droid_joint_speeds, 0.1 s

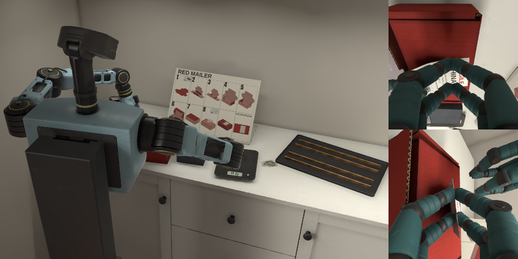R joints 47 43 -83 115 -9 -37 87, 507 2 113, 72 57 -39, 47 1 88, 0, tips 19 -3 130, 19 7 130, -19 8 131, -19 -3 129. L joints 91 17 -104 61 109 -69 -139, 581 54 133, 0 -24 -97, 100 1 -1, 0, tips 19 4 130, 19 -6 131, -19 -6 130, -19 4 130. Torso joints 816. Base. Camera -941 -511 1056, 84 16 -51, 20 -98 1

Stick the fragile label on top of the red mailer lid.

[0.00, -0.01, 0.00, 0.00, 0.00, -0.01, 0.00, 1.00, 0.000, 0.000, 0.000, 0.000, 0.000, 0.000, 0.000, 0.000, 0.000, 0.000, 0.000, 0.000, -0.20, -0.50, 0.05, -0.62, -0.03, 0.01, -0.10, 1.00, 0.000, 0.000, 0.000, 0.000, 0.000, 0.000, 0.000, 0.000, 0.000, 0.000, 0.000, 0.000, 0.000, 0.000, 0.000, 0.00]
